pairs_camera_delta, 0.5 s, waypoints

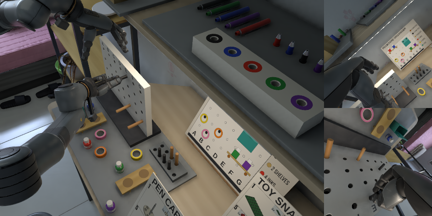R -161 -97 1027, 81 -41 41, -45 0 89, 3, tips 17 35 123, 24 54 124, 6 55 125, -14 43 57. L -165 -162 827, 0 69 73, -90 32 -30, 96, tips 17 13 122, 29 -106 123, 6 -107 125, -18 -107 121. Camera 921, 0 -69 -73

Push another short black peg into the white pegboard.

R: position x=+7 y=-3 z=+3 grip=-3 thumb thumb_x=+0 thumb_y=+9 thumb_z=-3 index index_x=+0 index_y=-3 index_z=-1 middle middle_x=+0 middle_y=-7 middle_z=-4 ring ring_x=+0 ring_y=+0 ring_z=+0 | L: position x=+0 y=+0 z=+0 rotation rx=+0.0 ry=+0.0 rz=+0.1
